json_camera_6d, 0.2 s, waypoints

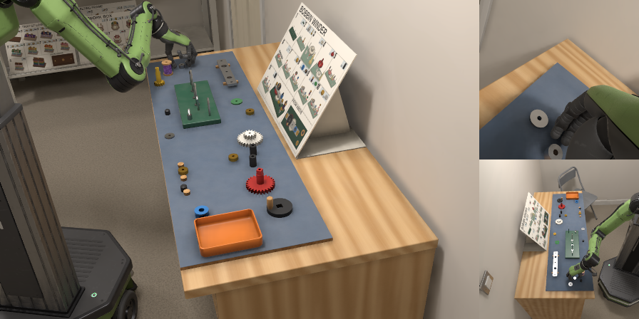R -203 -334 1893, 6 83 55, 95 -23 23, 34, tips 15 23 124, 24 71 125, 6 72 125, -10 40 66. Base. Camera 780, -6 -83 -55
{"arm": {"position": [-0.203, -0.334, 1.893], "rotation": [-0.316, -0.507, 0.802, 0.947, -0.225, 0.231], "gripper": 0.034, "thumb": [0.015, 0.023, 0.124], "index": [0.024, 0.071, 0.125], "middle": [0.006, 0.072, 0.125], "ring": [-0.010, 0.040, 0.066]}, "base": [0.000, 0.000, 0.000]}

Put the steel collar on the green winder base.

{"arm": {"position": [-0.203, -0.335, 1.893], "rotation": [-0.308, -0.509, 0.804, 0.949, -0.221, 0.223], "gripper": 0.020, "thumb": [0.015, 0.030, 0.124], "index": [0.024, 0.064, 0.125], "middle": [0.006, 0.063, 0.125], "ring": [-0.010, 0.040, 0.067]}, "base": [0.000, 0.000, 0.000]}
